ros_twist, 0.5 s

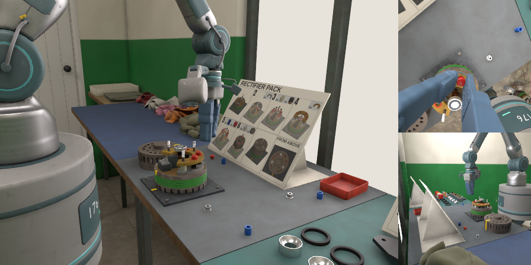R 434 173 158, -5 -10 -99, -49 -86 11, 14. Camera 328 -631 399, 10 96 -27, 99 -11 0

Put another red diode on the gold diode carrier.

twist: {linear: {x: -0.068, y: 0.102, z: -0.005}, angular: {x: -0.01, y: 0.01, z: 0.13}}
gripper: {position: 0.010}
